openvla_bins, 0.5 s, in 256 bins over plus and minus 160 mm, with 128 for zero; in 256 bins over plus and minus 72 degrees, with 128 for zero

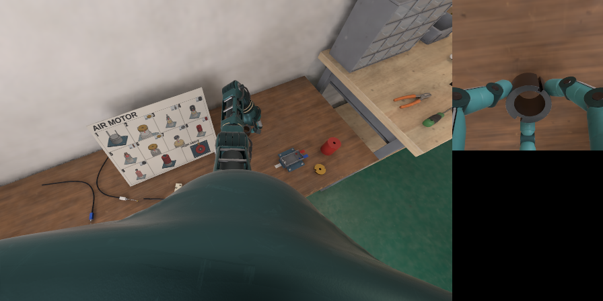R 94 -99 895, 0 44 90, -98 -17 8, 43, tips 0 -29 152, 27 15 152, -26 15 152. Base. Camera 808, 0 -44 -90

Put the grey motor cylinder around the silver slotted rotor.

128 119 110 128 128 128 49 128 128 128 128 128 128 128 128 128 128 128 128
